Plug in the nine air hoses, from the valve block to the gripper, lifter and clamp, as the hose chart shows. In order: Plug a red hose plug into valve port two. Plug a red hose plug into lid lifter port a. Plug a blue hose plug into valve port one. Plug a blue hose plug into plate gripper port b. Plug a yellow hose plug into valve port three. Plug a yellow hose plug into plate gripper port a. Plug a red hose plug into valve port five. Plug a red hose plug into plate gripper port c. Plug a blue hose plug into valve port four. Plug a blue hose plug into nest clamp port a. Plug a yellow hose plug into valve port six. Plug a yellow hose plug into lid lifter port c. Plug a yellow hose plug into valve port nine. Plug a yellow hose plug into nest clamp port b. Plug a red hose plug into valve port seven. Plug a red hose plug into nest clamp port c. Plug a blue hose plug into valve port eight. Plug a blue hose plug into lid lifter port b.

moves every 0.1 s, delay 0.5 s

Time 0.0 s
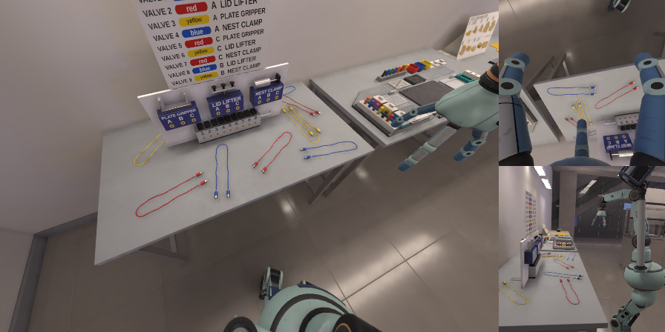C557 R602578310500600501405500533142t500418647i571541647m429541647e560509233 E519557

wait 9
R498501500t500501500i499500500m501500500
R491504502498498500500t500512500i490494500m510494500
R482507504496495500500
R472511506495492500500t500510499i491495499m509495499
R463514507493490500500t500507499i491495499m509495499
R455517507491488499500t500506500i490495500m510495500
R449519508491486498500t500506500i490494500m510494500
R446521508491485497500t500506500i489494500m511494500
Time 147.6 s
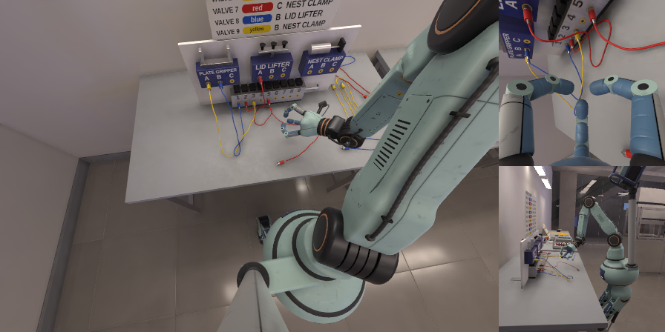C568 R538638349430548553523585453025t500480633i517510632m482510633e569524299 E491568

R508501486503478492500
R507502487503478492500
R506503488503478491500
R505504488502478492500
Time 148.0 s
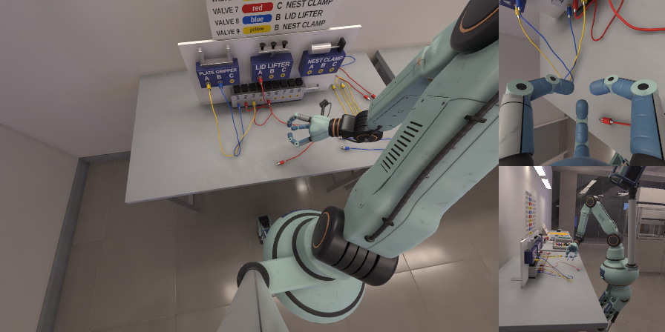C568 R541638339422555531546583468025t500480633i517510632m482510633e572522295 E491568

R505505489502478492500
R506505490502479492500
R505505490501479492500
R503506491501480493500
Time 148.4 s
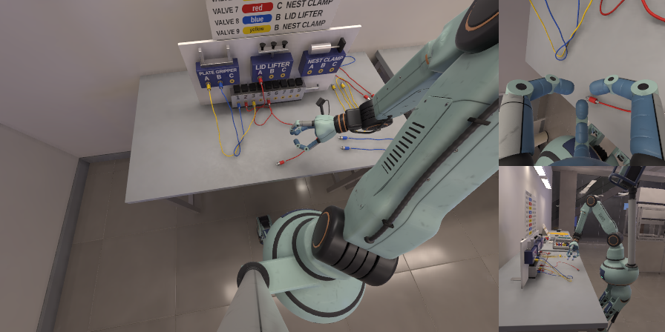C568 R544639332423564509563577491025t500480633i517510632m482510633e571521294 E491568

R502507492501483494500
R499512492500487496500
R495517493500491497500
R494517495500494498500
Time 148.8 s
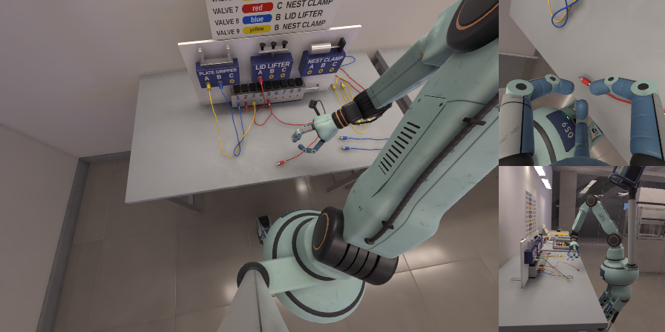C568 R547641326432573488571569515025t500480633i517510632m482510633e569521294 E491568

R495512496
R498506497
hold
R500500500
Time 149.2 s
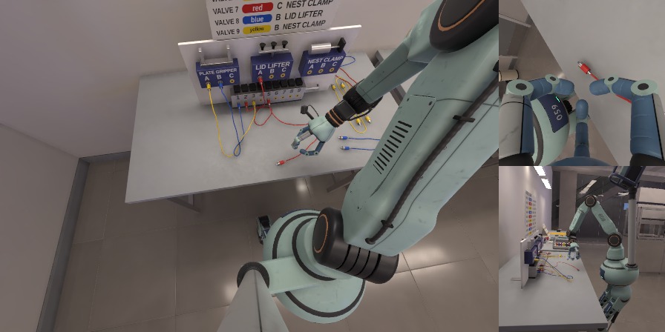C568 R547646322443578474571563532025t500480633i517510632m482510633e566522297 E491568

hold
R499502500
R494509497500502499500
R489517494501504499500
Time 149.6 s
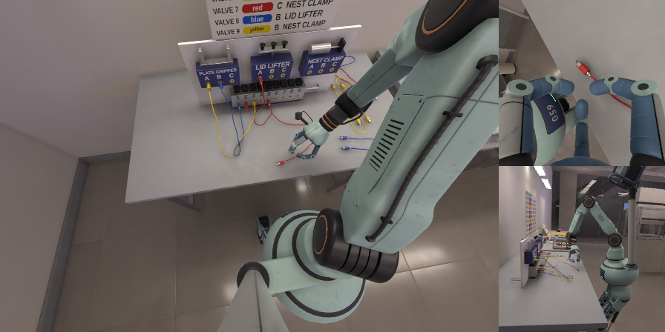C568 R545650321445578472570562535025t500480633i517510632m482510633e565524300 E491568

R486521493501505500500
R486521493501505500500
R490517495
R494513497500501500500
R496508499
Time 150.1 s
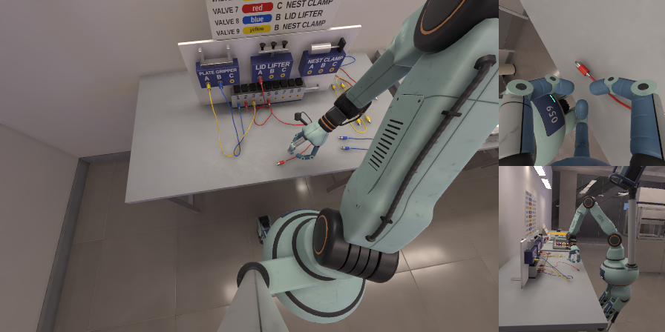C568 R544652320445579472571562534025t500480633i517510632m482510633e565525301 E491568

R498505500
R500502500
R500501499
hold
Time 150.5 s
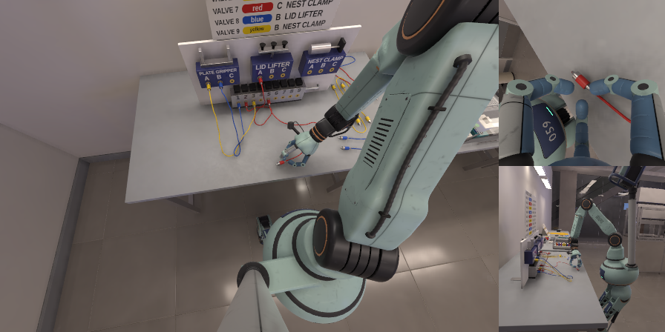C568 R539661318443579477573561530025t500480633i517510632m482510633e564529306 E491568

R500500500
hold
hold
R500501499
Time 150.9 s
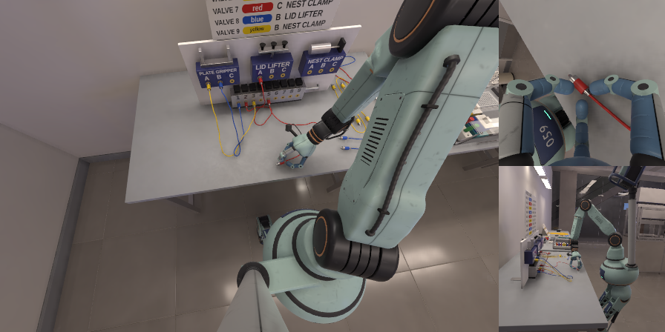C568 R538663318443579477573561530025t500480633i517510632m482510633e564531308 E491568

R500503499500499500500
R500504499
R500502500
Rt500506500i496498501m505497500
hold
Rt500506500i496497500
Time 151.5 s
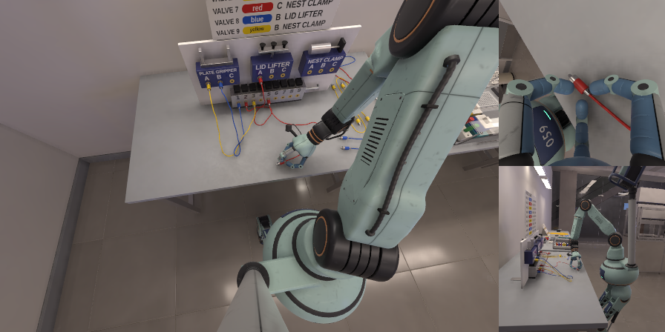C568 R538663317443579477573561530025t500480633i517510632m482510633e564531308 E491568

Rt500505499i495497499m505497499
Rt500504500i495497500m505497500
Rt500505500i495497500
Rt500504500i496497500m504497500
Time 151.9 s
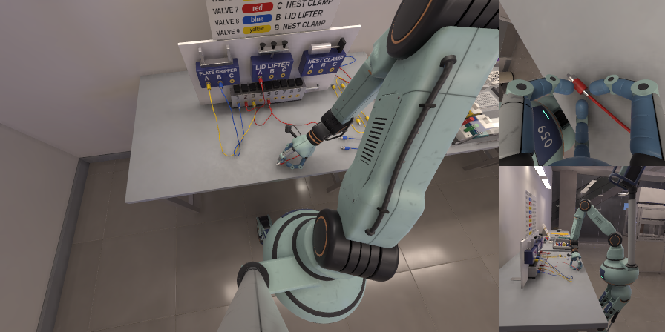C568 R538664317443579476573561531023t500481633i517510633m483510633e564532308 E491568

Rt500500499i498499499m501499499
Rt500502498i496498496m505498496
Rt500502498i494497495m506497495
Rt500503498
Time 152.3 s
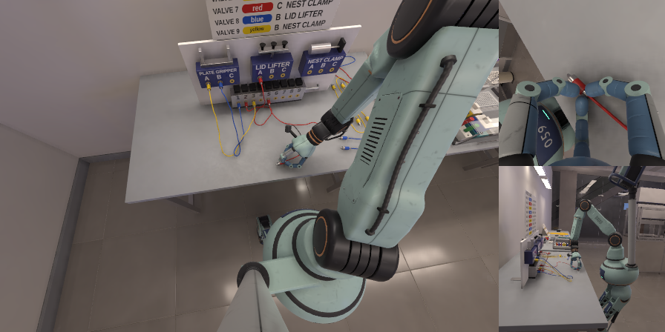C568 R538664317444579476573561531009t500488633i511506633m489506633e564532308 E491568

R500501500t500503498i493497495m507497495
Ri492497494m508497494
hold
R500501500t500502499i492497494
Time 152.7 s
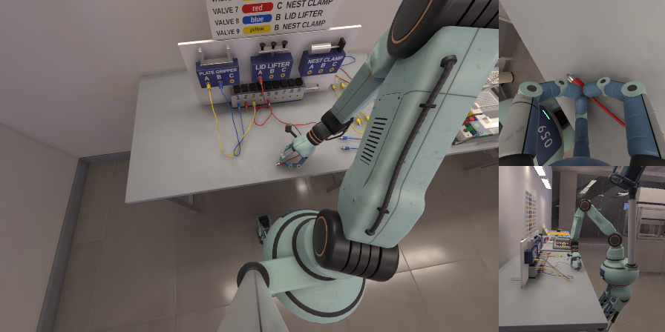C568 R538664317443579476573561531006t500490632i510505634m490505633e564532308 E491568

hold
hold
Ri492498495m508498495
R500501500
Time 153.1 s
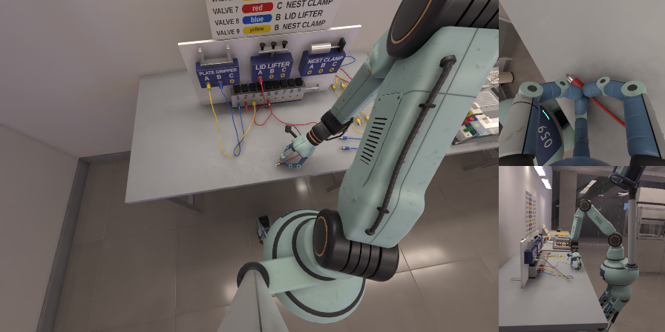C568 R538664317443579476573561531003t500493630i510504633m490504633e564532309 E491568

hold
hold
R500501500
hold
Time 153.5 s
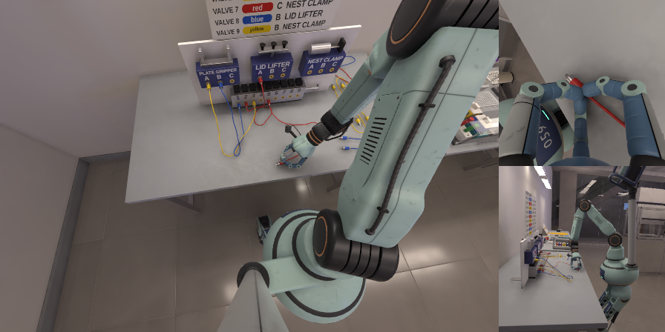C568 R538665317443579476573561531003t500494630i510503632m490503632e564532309 E491568

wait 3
R500496500t500503498i489496492m511496492
R500492500t500505497i487496491m513495491
R500489500
R499486500
R497482502500502498500
R495480504500504496500
R491481507501507493500
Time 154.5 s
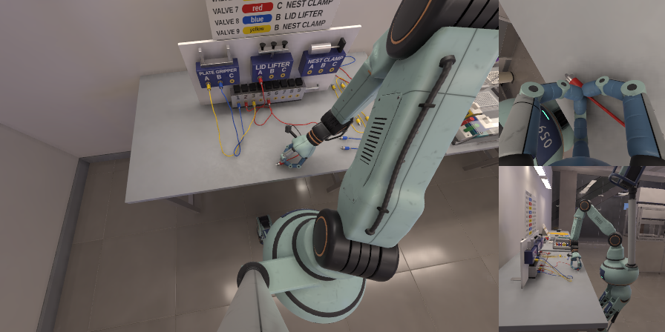C568 R538664317444579476573561531002t500494630i510503632m490503632e564532308 E491568

R487483510502510490500
R484485512503513488500
R481487514505516488500
R480488514506518489500
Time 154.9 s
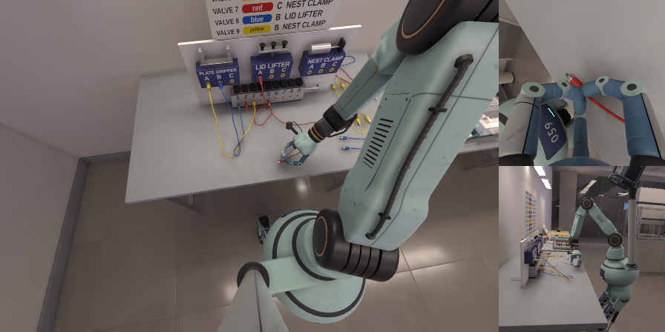C568 R537658317444580477574560530002t500494630i510503632m490503632e562527303 E491568

R480487515506520491500
R480487515506520493500
R479488515506519496500
R478488513506519498500
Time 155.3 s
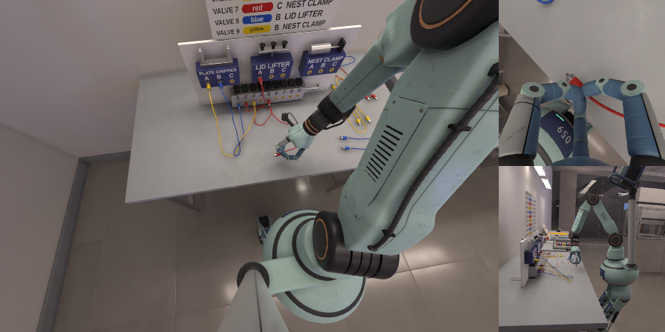C568 R532651322453588487585548519002t500494630i510503632m490503632e555518292 E491568

R478488511505519500500
R476489509504518502500
R475489508503518503500
R476489508503518504500
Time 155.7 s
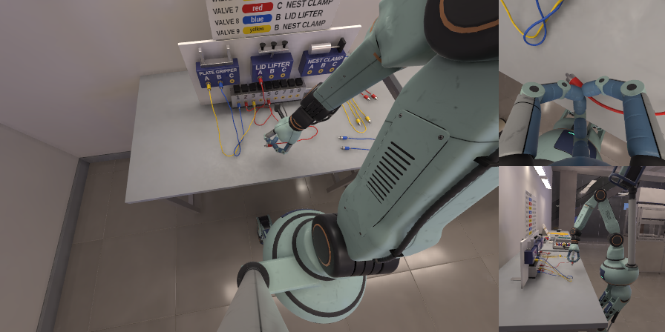C568 R524645329465594506594535497002t500494630i510503632m490503632e549512281 E491568

R478490509504517504500
R486493509504513503500
R494495508503509502500
R498495508503507501500
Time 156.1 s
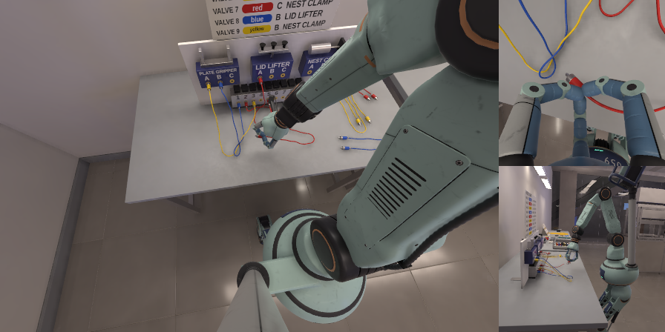C568 R514640334470593522589535473002t500494630i510503632m490503632e545509275 E491568

R498495508503507501500
R498496507503507501500
R499497506503506500500
R500497507503506500500
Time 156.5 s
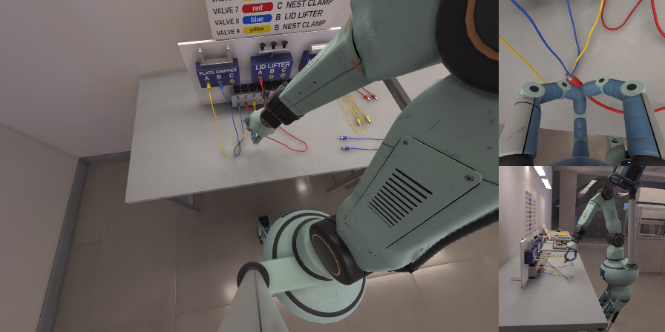C568 R505637338472590534578541454002t500494630i510503632m490503632e543509272 E491568

R496495509504509502500
R488492513506515506500
R482489516508520509500
R480488517509521510500
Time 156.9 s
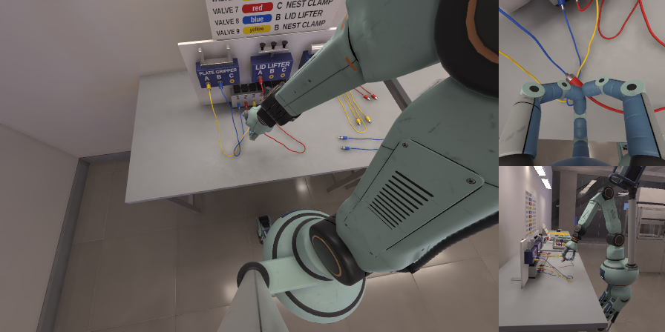C568 R504635342475588540572545447002t500494630i510503632m490503632e542509272 E491568

R481488516509521511500
R481488516509521512500
R482490519509519512500
R483494527507516510500
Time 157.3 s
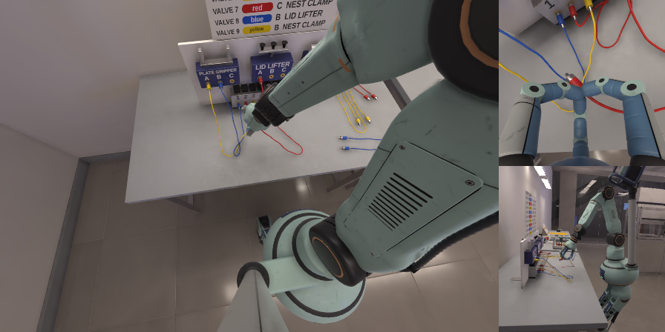C568 R502632346479585549562550439002t500494630i510503632m490503632e541509272 E491568

R485497532505511507500
R490500531503505504500
R494502527501502502500
R497502520
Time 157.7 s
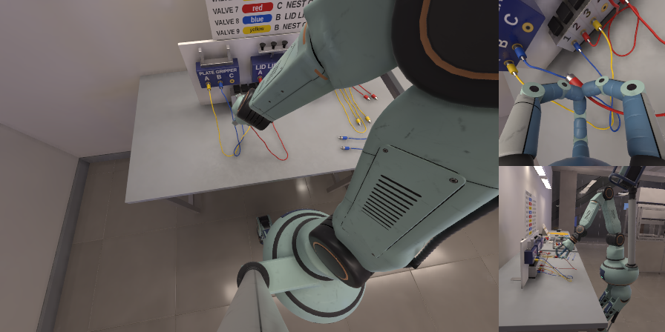C568 R494627354484574565531566432002t500494630i510503632m490503632e536510274 E491568

R499502512
R500500505
hold
hold
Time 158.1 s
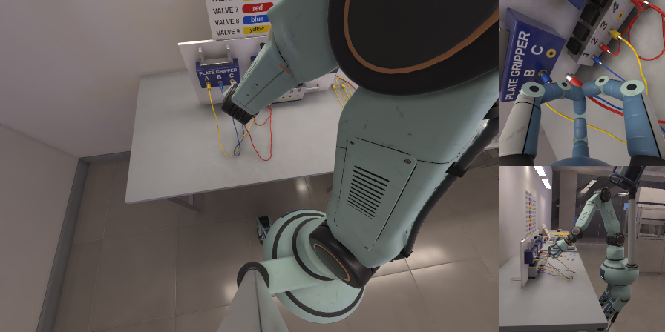C568 R488625367488568573511574433002t500494630i510503632m490503632e530514280 E491568

R500500500
R500500502
R499500504499500500500
R498500506497500499500
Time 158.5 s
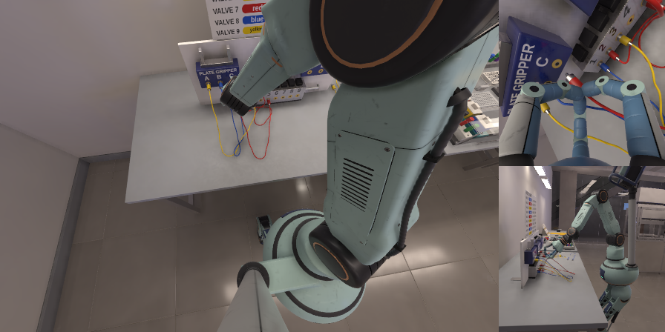C568 R487626373488567573510574433002t500494630i510503632m490503632e529517284 E491568

R498499506496500499500
R498499507497500500500
R499499507497500500500
R499499506
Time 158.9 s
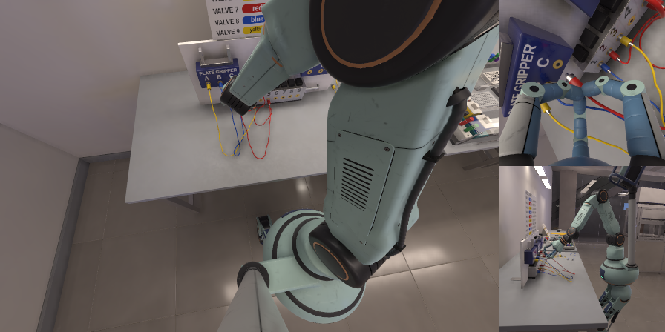C568 R487626373488567573510574433002t500494630i510503632m490503632e529517284 E491568

R498499506499500500500
R498499506
R499500506
R500500506
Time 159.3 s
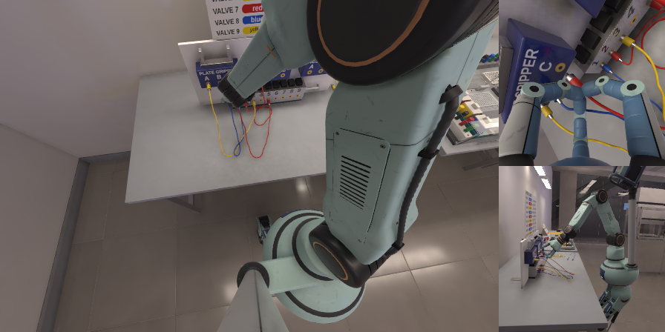C568 R486626376489571570511570430002t500494630i510503632m490503632e529517285 E491568

R499500506
R499500507
R499500509m513495490
R498500510
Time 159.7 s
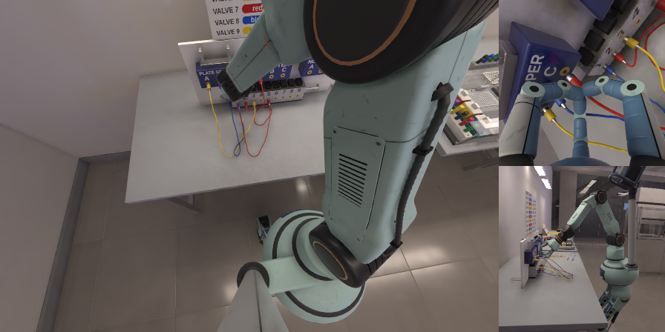C568 R486625379489572568511569429002t500494630i510503632m490503632e528518287 E491568

R498500511
R498500513
R498500513
R498501513
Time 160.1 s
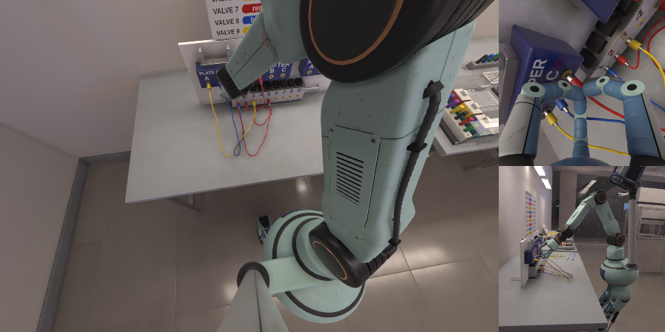C568 R485626381489572568511569429002t500495629i510503632m490503632e528519288 E491568

hold
R499502508t500499500i489494494m511495494
R500502504t500497502i492496497m508497497
R500502500t500496502i494498498m506498498
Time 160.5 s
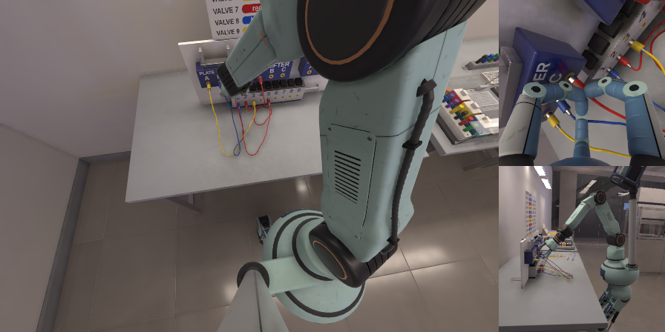C568 R485625383489572568511569429003t500497628i511506632m489506632e527520290 E491568

R501503497
R501502496m506499498
R500501497
Rt500500501i494499497m507500497
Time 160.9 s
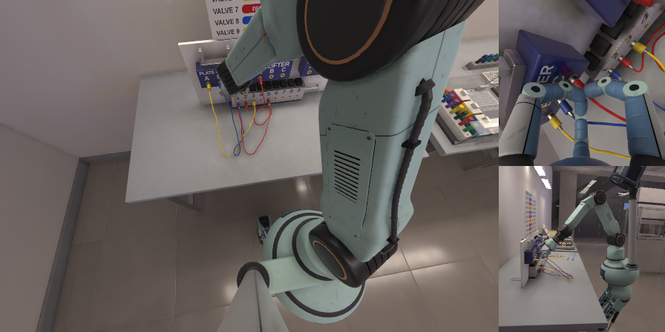C568 R485625384489572568511569429002t500496628i511505631m489505631e527520290 E491568

Rt500501500i493498496m507499496
Rt500502499i492498495m508499495
Rt500502499i492498495
Ri491497494m509498494
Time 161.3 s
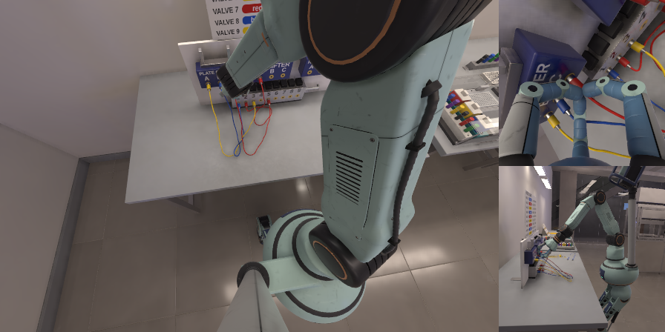C568 R485625382489572568511569429003t500493630i510504632m490503632e528519288 E491568

R500500500t500502499
Rt500498500i495500496m505500496
R500500501t500492502i502504499m498504499
Rt500487503i507507501m493507501
Ri508507501m492508502
Rt500492502
Rt500497500i503502500m497503500
Rt500499500m499501500
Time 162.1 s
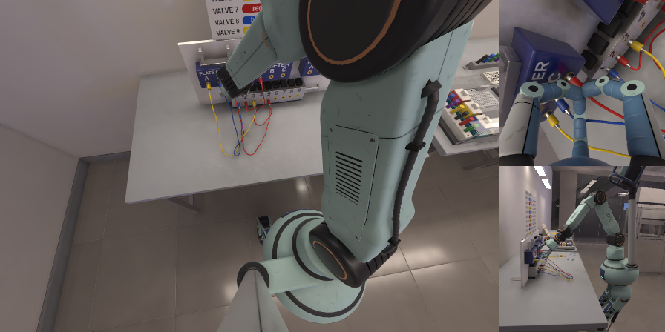C568 R485626382489572568511569429002t500493630i510503632m490502632e528519288 E491568

hold
hold
hold
hold
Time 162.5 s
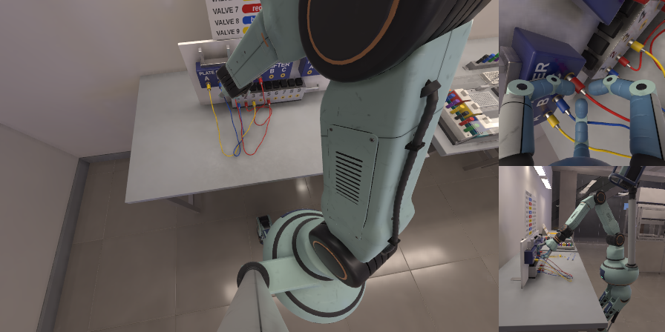C568 R485626382489572568511569429023t500481633i517510632m483509633e528519288 E491568

hold
R500498500
R500496498
R500493495
R501491493
R502490491
R502491491
R501495495
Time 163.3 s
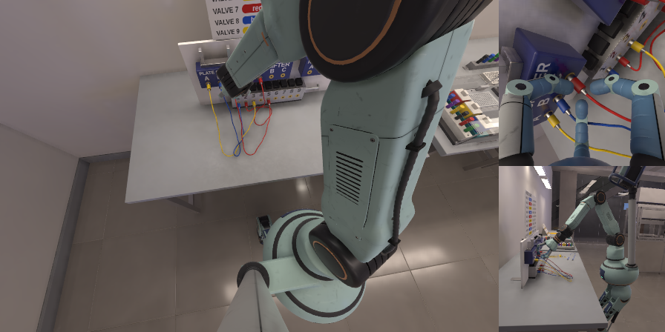C568 R485625382489572568511569429025t500479633i518510632m482510632e528519288 E491568

hold
R500500500
hold
R500499498
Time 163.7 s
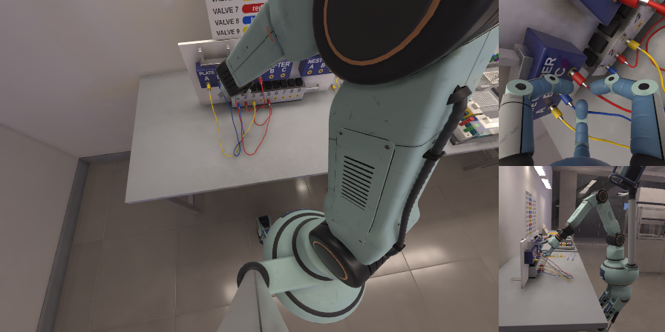C568 R486621378489572569511569429025t500479633i518510632m482510632e530517285 E491568

R502496491
R505493483
R510491475501500499500
R517491472501500498500
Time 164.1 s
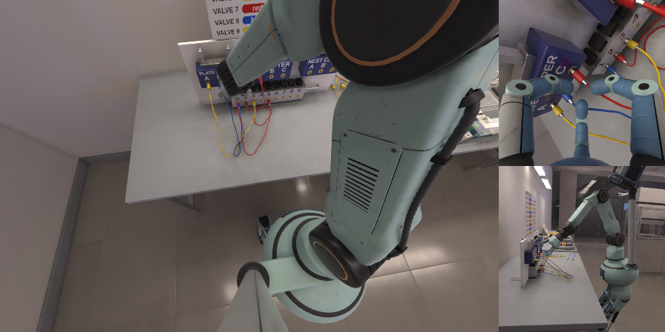C568 R486620378489572568511569429025t500479633i518510632m482510632e530516283 E491568

R533494475499496496500
R548498480498493494500
R557501487496490492500
R559504492495488491500
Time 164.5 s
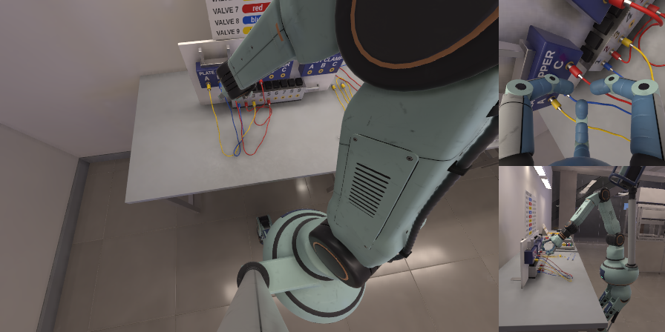C568 R487618372489572569511570429025t500479633i518510632m482510632e532514280 E491568

R552506494495485492500
R545508493494484493500
R548510493493485494500
R554511494493485496500
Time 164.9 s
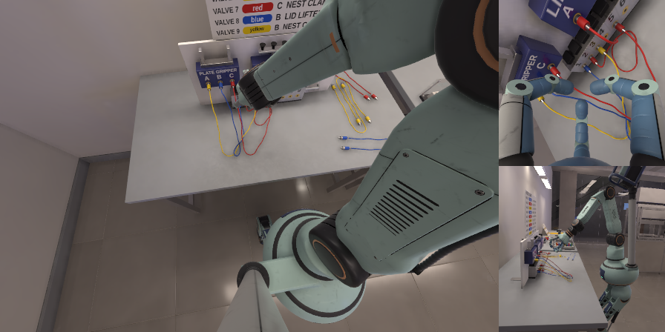C568 R503616362489573567521568430025t500480633i518510632m482510633e541508270 E491568

R556512494493486498500
R556513493492486499500
R555512493492486500500
R557512493493485501500
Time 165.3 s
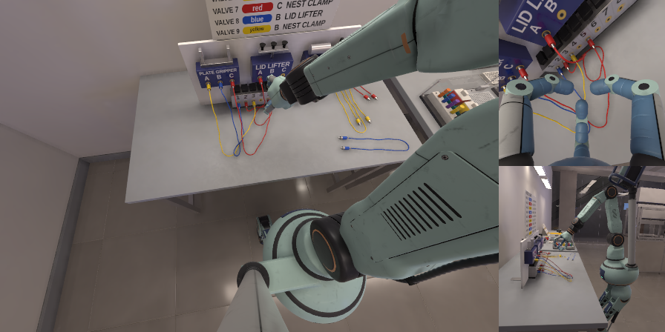C568 R526618359483580558545558432025t500480633i518510632m482510633e548506264 E491568

R558512494494484502500
R557511495495484502500
R557512496496483503500
R557513496498482504500
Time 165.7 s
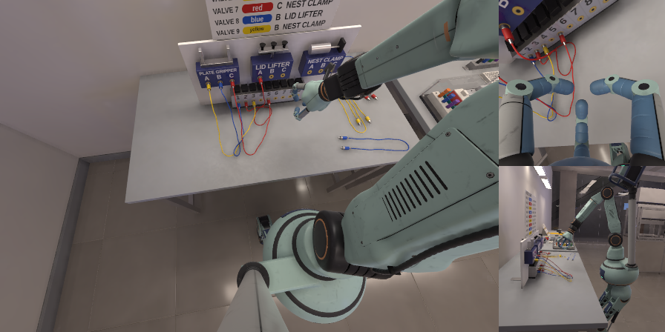C568 R550623356474586544560550438025t500480633i518510632m482510633e553507268 E491568

R556514496499481505500
R556515496499479505500
R555516497500478506500
R552518497501478506500
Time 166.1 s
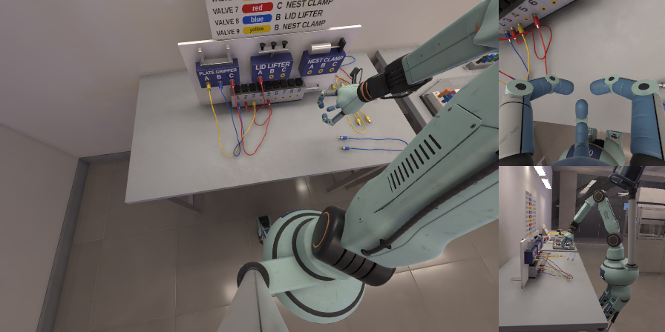C568 R575628353462588529573548451025t500480633i518510632m482510633e564512279 E491568

R546519496502480505500
R538520495502483504500
R525522496501487503500
R514524497501490502500
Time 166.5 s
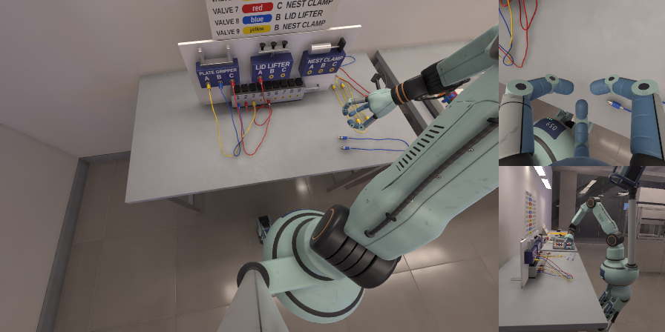C568 R599634350448584514580554474025t500480633i518510632m482510633e583523292 E491568

R505520498501494501500
R501514498501497500500
R499507499
R499502499500500500500
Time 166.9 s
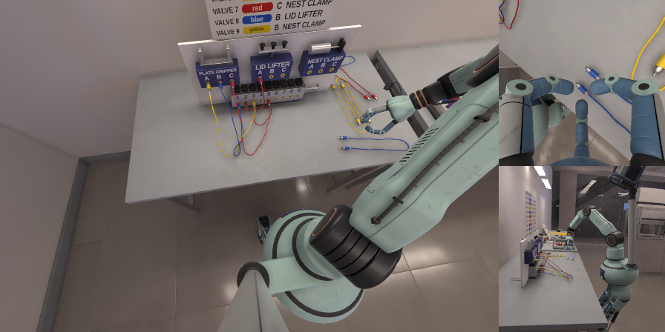C568 R618642348440580500580560499025t500480633i518510632m482510633e601541300 E491568

hold
R500500500
R499501500
R493509500500503500500
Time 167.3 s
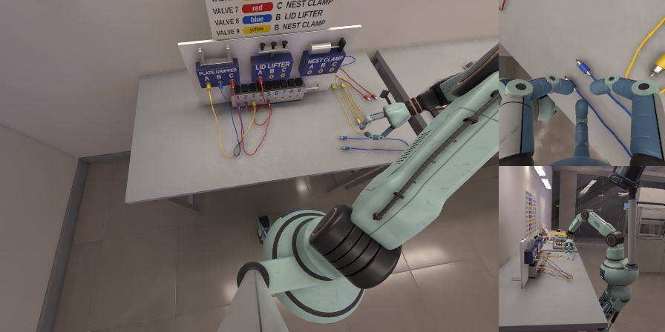C568 R620650346439579495579561506025t500480633i518510632m482510633e606549303 E491568

R487518500500506500500
R484522499500507500500
R485521499500506500500
R488517500500504500500
R493513500
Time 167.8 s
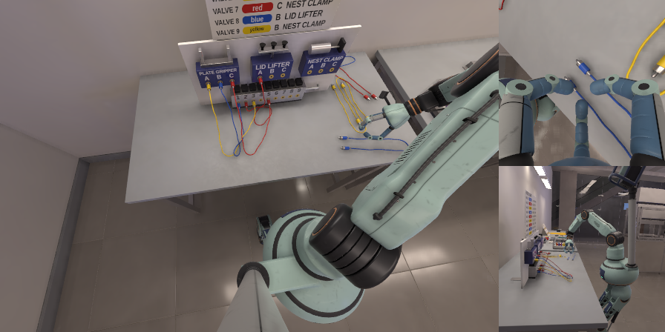C568 R620651346439579496579562506025t500480633i518510632m482510633e606549303 E491568

R496508500
R499505500
hold
hold
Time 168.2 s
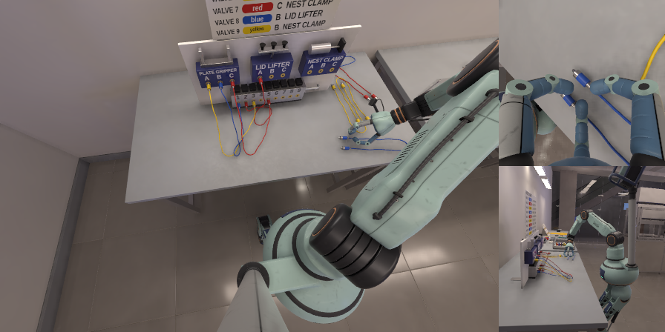C568 R613660346438579501579562498025t500480633i518510632m482510633e605550304 E491568

R500500500
hold
hold
hold
